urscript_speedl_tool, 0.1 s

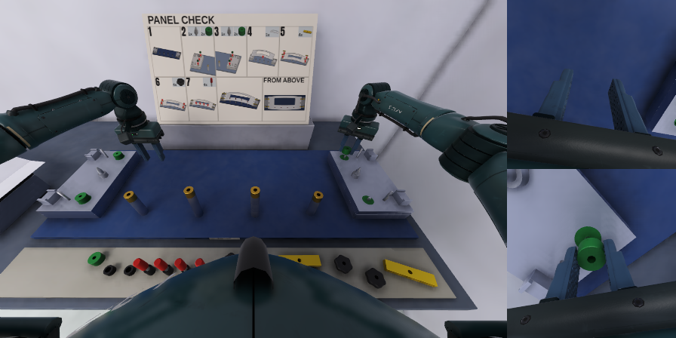R 358 413 507, 1 100 -1, -85 1 52, 28. L -338 383 432, 0 100 0, -100 0 0, 42. Base. Head 0 46. Camera 494, 0 72 70, 100 0 0

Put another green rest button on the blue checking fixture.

speedl(in_tool([0.000, 0.000, 0.000, 0.00, 0.00, 0.00]), a=5) # right
rq_move(255) # right
speedl(in_tool([0.000, 0.000, 0.000, 0.00, 0.00, 0.00]), a=5) # left
rq_move(158) # left
set_base([0.000, 0.000, 0.00])
set_head([0.00, 0.00])
